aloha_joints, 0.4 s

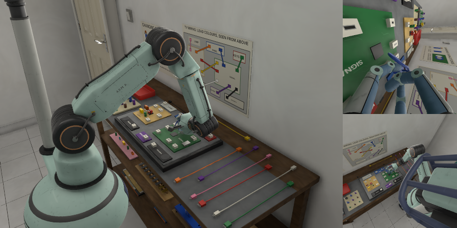R joints 9 49 111 81 67 -131, 469 150 83, 12 90 -43, 57 29 77, 12, tips 0 -4 142, -17 -10 105, -13 12 147. Torso joints 320. Base. Camera -118 -802 758, 43 76 -49, 84 -53 -8
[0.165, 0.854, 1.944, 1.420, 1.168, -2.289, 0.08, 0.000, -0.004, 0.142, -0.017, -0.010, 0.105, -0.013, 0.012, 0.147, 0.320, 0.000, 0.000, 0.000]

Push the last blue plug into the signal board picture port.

[0.165, 0.855, 1.944, 1.420, 1.169, -2.290, 0.00, 0.000, 0.002, 0.140, -0.017, -0.010, 0.104, -0.001, 0.001, 0.140, 0.320, 0.000, 0.000, 0.000]
